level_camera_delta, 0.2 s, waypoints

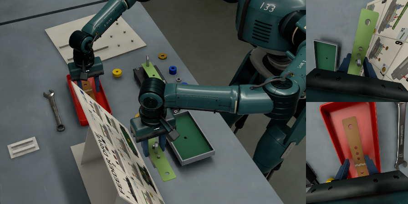R -244 1097 1211, 2 100 0, -95 1 -31, 46. L -17 972 830, 0 100 1, -93 0 -38, 36. Base. Camera 1128, -1 69 72, 100 2 0

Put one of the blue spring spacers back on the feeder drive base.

R507453500500499500498 L501498500500500500490 B500500500
